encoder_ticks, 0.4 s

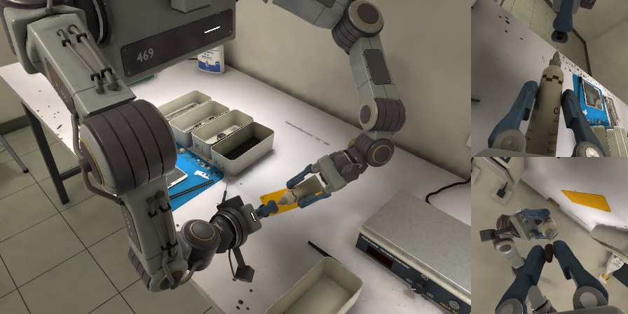R joints 81 11 4 90 -70 -6 -152, 305 -26 136, 4 96 -28, -64 -19 -75, 9. L joints 66 31 73 71 40 -54 52, 313 73 114, -45 -79 -42, -83 19 52, 29. Torso joints 558. Base. Camera 592 -441 658, -52 59 -62, 75 66 0
2970,2172,2090,3070,1246,1985,323,9,2796,2404,2875,2853,2500,1438,2637,29,558,0,0,2048

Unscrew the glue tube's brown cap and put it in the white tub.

3045,2219,2103,3104,1350,1949,607,6,2801,2419,2849,2854,2492,1431,2597,24,558,0,0,2048
